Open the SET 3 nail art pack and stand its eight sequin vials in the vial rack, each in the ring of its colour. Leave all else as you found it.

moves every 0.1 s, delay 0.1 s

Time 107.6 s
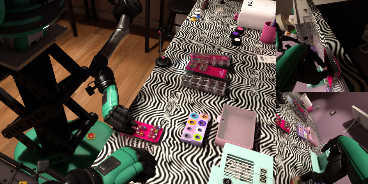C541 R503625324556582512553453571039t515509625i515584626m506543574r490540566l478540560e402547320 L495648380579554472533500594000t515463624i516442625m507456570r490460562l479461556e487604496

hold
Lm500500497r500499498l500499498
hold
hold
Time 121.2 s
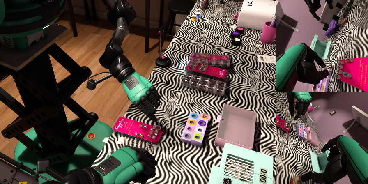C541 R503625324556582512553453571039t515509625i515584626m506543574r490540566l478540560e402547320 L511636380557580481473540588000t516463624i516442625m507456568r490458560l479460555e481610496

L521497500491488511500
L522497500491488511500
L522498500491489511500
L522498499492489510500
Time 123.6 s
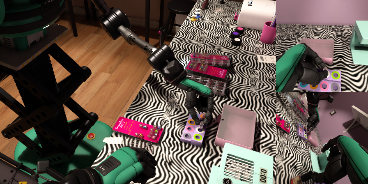C541 R503625324556582512553453571039t515509625i515584626m506543574r490540566l478540560e402546320 L546639378509583446400506493000t515463624i516442625m507457568r490458560l479460555e476611478

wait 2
L500500500
hold
L499501500
L498502500
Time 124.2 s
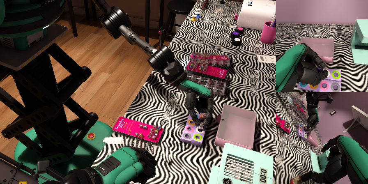C541 R503625324556582512553453571039t515509625i515584626m506543574r490540566l478540560e402547320 L546640378509584446400506493000t515463624i516442625m507457568r490458560l479460555e477610478

L498504500
L499504500
L500504500
L500504500
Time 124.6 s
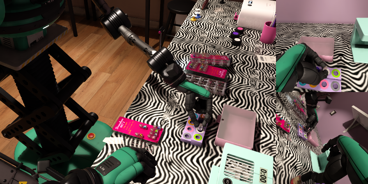C541 R503625324556582512553453571039t515509625i515584626m506543574r490540566l478540560e402547320 L546641378509584446400506493000t515463624i516442625m507457568r490458560l479460555e477611478

L500504500
L500503500
hold
hold
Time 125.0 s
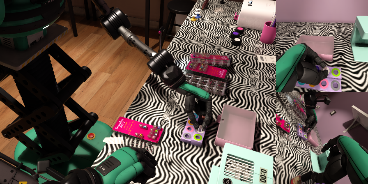C541 R503625324556582512553453571039t515509625i515584626m506543574r490540566l478540560e402547320 L546643378509584446400506493000t515463624i516442625m507457568r490458560l479460555e476611478

hold
Lt500498500i500502500
Lt499500500i500501500
Lt500501500i500499500
Lt500502500i500498500
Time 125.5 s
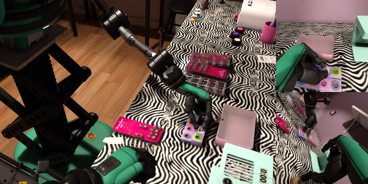C541 R503625324556582512553453571039t515509625i515584626m506543574r490540566l478540560e402547320 L546643378509584446400506493000t515464624i516442626m507457568r490458560l479460555e476611478

Lt501502500i500497500
Lt500503500
Lt500503500i499498500m500500502r500500502l500500502
Li499498500m500501503
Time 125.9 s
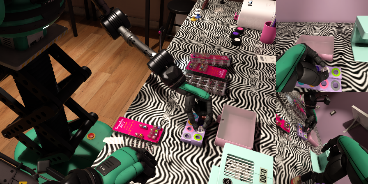C541 R503625324556582512553453571039t515509625i515584626m506543574r490540566l478540560e402547320 L546643378509584446400506493005t515467624i516439626m507457569r490458561l479460555e476611478

Lm500501503
Lt500501500m499500502r500500502l500500502
Lm499500502
Lr500500502
Lm500499502r500501501l500501501
Lr500502502l500501501
hold
L499498500
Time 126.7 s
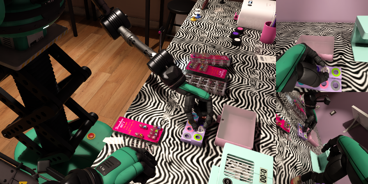C541 R503625324556582512553453571039t515509625i515584626m506543574r490540566l478540560e402547320 L546643378509584446400506493007t515469624i515437626m506457574r490459565l478461559e476611478

L499496500
L500493501
L500490501
L499487500501502499500
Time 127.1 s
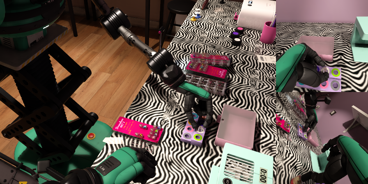C541 R503625324556582512553453571039t515509625i515584626m506543574r490540566l478540560e402547320 L546642378509584446400506493007t515469624i515437626m506456574r490460566l478461559e477611478

L498486500503504497500
L496488499505506493500
L494491499507509490500
L492495499508512489500
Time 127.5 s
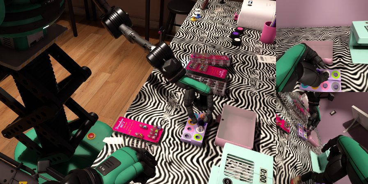C541 R503625324556582512553453571039t515509625i515584626m506543574r490540566l478540560e402547320 L544636378511586450401513500007t515469624i515437626m506456574r490460566l478461559e478610480

L490497499508512488500e507497510
L488498499509512488500
L486498498509512488500
L484499497509512488500
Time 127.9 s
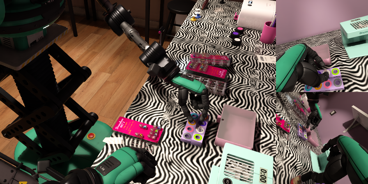C541 R503625324556582512553453571039t515509625i515584626m506543574r490540566l478540560e402547320 L541635378517589458405527517007t515469624i515437626m506456574r490460566l478461559e480609483

L483499497508512488500
L482498498508512488500
L481499499509512488500
L480499499509512488500
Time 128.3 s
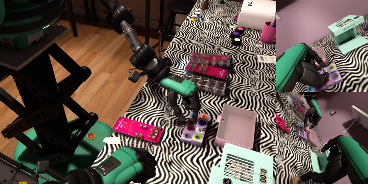C541 R503625324556582512553453571039t515509625i515584626m506543574r490540566l478540560e402547320 L534635377526590465416539538007t515469624i515437626m506456574r490460566l478461559e481609486

L479500499509512488500
L478500498508512488500
L478501499508512489500
L478502499509512489500e506496506
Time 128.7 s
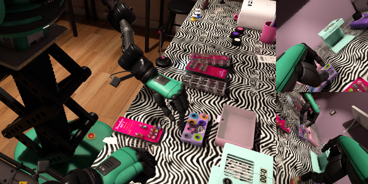C541 R503625324556582512553453571039t515509625i515584626m506543574r490540566l478540560e402547320 L525635377538588472434547559007t515469624i515437626m506456574r490460566l478461559e482609490

L478502498509512488500
L478502498509512488500
L478501498509512488500
L478502498508512488500
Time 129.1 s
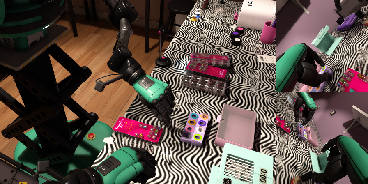C541 R503625324556582512553453571039t515509625i515584626m506543574r490540566l478540560e402547320 L516635376549584477454547575007t515469624i515437626m506456574r490460566l478461559e484607491

L480503499508512489500
L481504500509512489500
L482504500509512488500
L482504499509512488500
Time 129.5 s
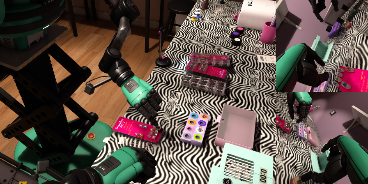C541 R503625324556582512553453571039t515509625i515584626m506543574r490540566l478540560e402547320 L508636375559578478476543587007t515469624i515437626m506456574r490460566l478461559e485606492

L484504499509512488500e508491499
L485504499508512488500
L486505500508512489500
L488505500509512489500
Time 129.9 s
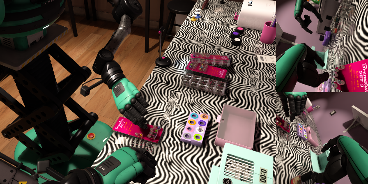C541 R503625324556582512553453571039t515509625i515584626m506543574r490540566l478540560e402547320 L502638375568569476499533594007t515469624i515437626m506456574r490460566l478461559e488603492

L490505500509512488500
L492506500509512488500
L494507501509512488500
L497506501508511489500
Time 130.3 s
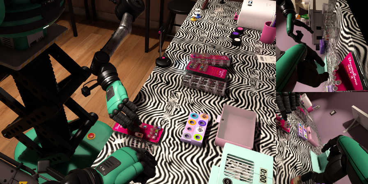C541 R503625324556582512553453571039t515509625i515584626m506543574r490540566l478540560e402547320 L498640374574561473518521596007t515469624i515437626m506456574r490460566l478461559e490600492

L499506501506509492500
L500507501504506495500
L500508500502503498500
L500508500
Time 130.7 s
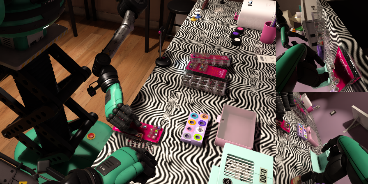C541 R503625324556582512553453571039t515509625i515584626m506543574r490540566l478540560e402547320 L498643375578554468533508594007t515469624i515437626m506456574r490460566l478461559e492598491

L499508500500500500500
L500507500e500500498
L500506500
L500504500
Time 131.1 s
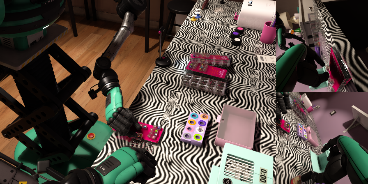C541 R503625324556582512553453571039t515509625i515584626m506543574r490540566l478540560e402547320 L497646374578554468533507594007t515469624i515437626m506456574r490460566l478461559e492598491

L500503500
L500502500
hold
hold
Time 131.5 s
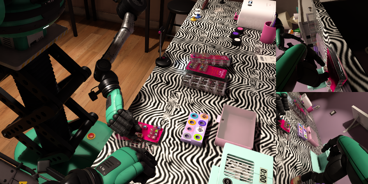C541 R503625324556582512553453571039t515509625i515584626m506543574r490540566l478540560e402547320 L497648374578554468533507594007t515469624i515437626m506456574r490460566l478461559e491599491

hold
Lt501495500i501506500
hold
Lt500495500i501506500
Lt500496500i501506500
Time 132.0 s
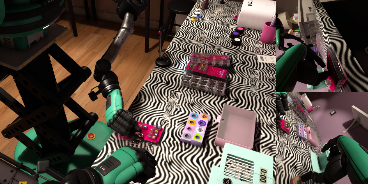C541 R503625324556582512553453571039t515509625i515584626m506543574r490540566l478540560e402547320 L497647374578554468533507594001t515465624i516442626m506456574r490460566l478461559e491599491

Lt500498499i500504499
Lt501494498i501507497m500500497r500499498l501500498
Lr500500497
Lt501491498i501508498m500500497l501500497
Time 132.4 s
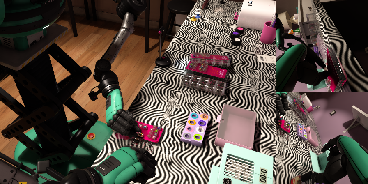C541 R503625324556582512553453571039t515509625i515584626m506543574r490540566l478540560e402547320 L497647374578554468533507594000t515465624i516444626m506456572r490460565l479461558e491599491

Lm500500497r500500497
Lm500500497r500500497l500500498
Li501509497m500500497r500500497l500500498
Lm500500497r500500497l500500498
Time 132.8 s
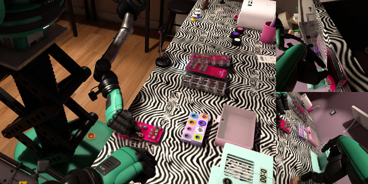C541 R503625324556582512553453571039t515509625i515584626m506543574r490540566l478540560e402547320 L497647374578554468533507594000t514464624i516444626m506456569r490460561l479461555e491599491

L501500500m500500497r500499498l500499498
hold
hold
Lm500499499r499499499l500499499
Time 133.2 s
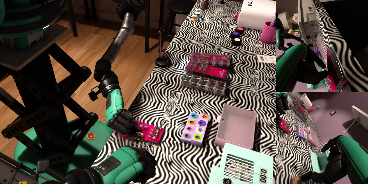C541 R503625324556582512553453571039t515509625i515584626m506543574r490540566l478540560e402547320 L498647374578554468533507594000t514464625i516445626m506456566r491459559l479460553e492599491

hold
hold
hold
hold
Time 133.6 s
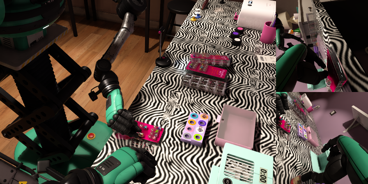C541 R503625324556582512553453571039t515509625i515584626m506543574r490540566l478540560e402547320 L498647374578554468533507594000t514464625i516445626m506455565r490459558l479459552e492599491

hold
hold
hold
hold
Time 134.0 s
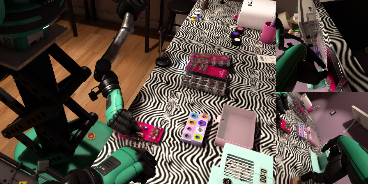C541 R503625324556582512553453571039t515509625i515584626m506543574r490540566l478540560e402547320 L498647374578554468533507594000t514464625i516445626m506455565r490459558l478459552e492599491

hold
Lt502492497r500499499
hold
hold
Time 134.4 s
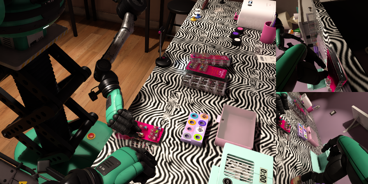C541 R503625324556582512553453571039t515509625i515584626m506543574r490540566l478540560e402547320 L498647374578554468533507594000t515464624i516445626m506455565r490458558l478459552e492599491

hold
hold
hold
hold
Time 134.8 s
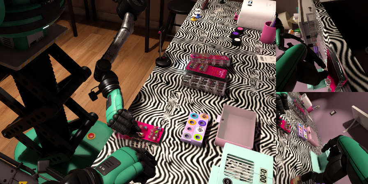C541 R503625324556582512553453571039t515509625i515584626m506543574r490540566l478540560e402547320 L498647374578554468533507594000t515464624i516444626m506455565r490458557l478459552e492599491

hold
hold
hold
hold
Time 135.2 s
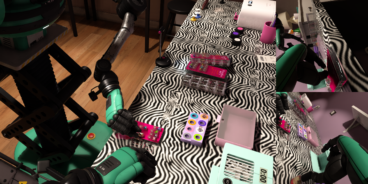C541 R503625324556582512553453571039t515509625i515584626m506543574r490540566l478540560e402547320 L498647374578554468533507594000t515464624i516445626m506455565r490458557l478459552e492599491

hold
Lt503492498
hold
hold
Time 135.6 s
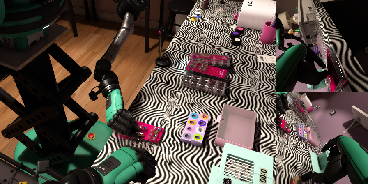C541 R503625324556582512553453571039t515509625i515584626m506543574r490540566l478540560e402547320 L498647374578554468533507594000t515464624i516445626m506455565r490458557l478459552e492599491

hold
hold
hold
hold
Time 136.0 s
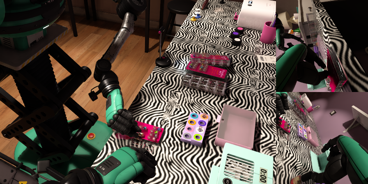C541 R503625324556582512553453571039t515509625i515584626m506543574r490540566l478540560e402547320 L498647374578554468533507594000t516464624i516445626m506455565r490458557l478459552e492599491

hold
hold
hold
hold
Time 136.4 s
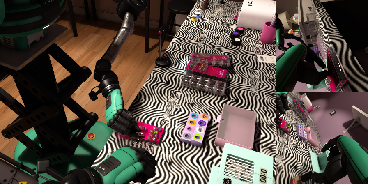C541 R503625324556582512553453571039t515509625i515584626m506543574r490540566l478540560e402547320 L498647374578554468533507594000t516464624i516445626m506455565r490458557l478459552e492599491

hold
hold
hold
hold
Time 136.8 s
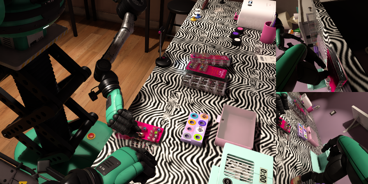C541 R503625324556582512553453571039t515509625i515584626m506543574r490540566l478540560e402547320 L498647374578554468533507594000t516464624i516445626m506455565r490458557l478459552e492599491

hold
hold
hold
hold
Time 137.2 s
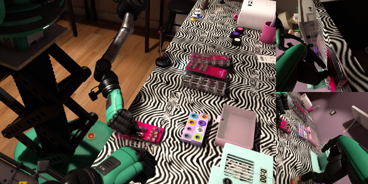C541 R503625324556582512553453571039t515509625i515584626m506543574r490540566l478540560e402547320 L498647374578554468533507594000t516464624i516445626m506455565r490458557l478459552e492599491

hold
hold
hold
hold
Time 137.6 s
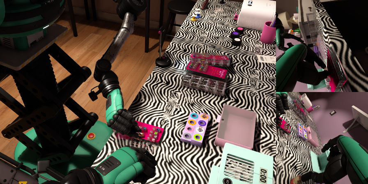C541 R503625324556582512553453571039t515509625i515584626m506543574r490540566l478540560e402547320 L498647374578554468533507594000t516464624i516445626m506455565r490458557l478459552e492599491

hold
hold
hold
hold
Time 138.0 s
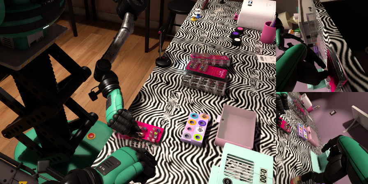C541 R503625324556582512553453571039t515509625i515584626m506543574r490540566l478540560e402547320 L498647374578554468533507594000t516464624i516445626m506455565r490458557l478459552e492599491

hold
hold
hold
hold
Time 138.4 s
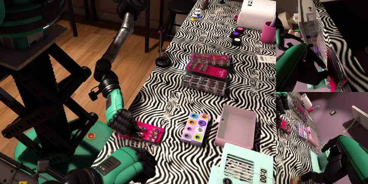C541 R503625324556582512553453571039t515509625i515584626m506543574r490540566l478540560e402547320 L498647374578554468533507594000t516464624i516445626m506455565r490458557l478459552e492599491

hold
hold
hold
Lt501492498
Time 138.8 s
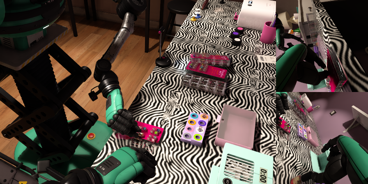C541 R503625324556582512553453571039t515509625i515584626m506543574r490540566l478540560e402547320 L498647374578554468533507594000t516464624i516445626m506455565r490458557l478459552e492599491

hold
hold
hold
hold
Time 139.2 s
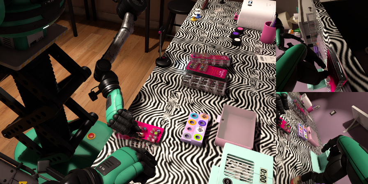C541 R503625324556582512553453571039t515509625i515584626m506543574r490540566l478540560e402547320 L498647374578554468533507594000t515464624i516445626m506455565r490458557l478459552e492599491

hold
hold
hold
hold
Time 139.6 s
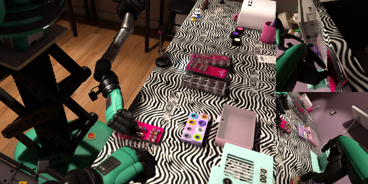C541 R503625324556582512553453571039t515509625i515584626m506543574r490540566l478540560e402547320 L498647374578554468533507594000t515464624i516445626m506455565r490458557l478459552e492599491

hold
hold
hold
hold
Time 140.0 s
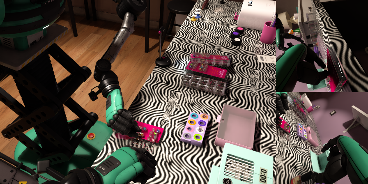C541 R503625324556582512553453571039t515509625i515584626m506543574r490540566l478540560e402547320 L498647374578554468533507594000t515464624i516445626m506455565r490458557l478459552e492599491

hold
hold
hold
hold
